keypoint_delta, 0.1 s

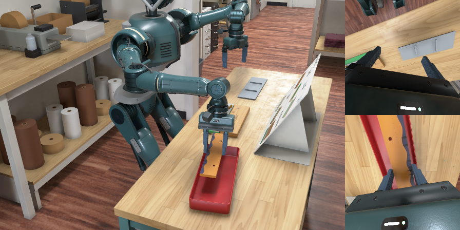R 121 678 1050, -6 98 -21, -97 -1 25, 49. L 273 597 1670, 0 100 0, 82 0 57, 110. Base. Camera 760, -1 46 89, 100 3 0

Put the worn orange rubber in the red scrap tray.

R502507473485499503517500494 L500500500 B500500500
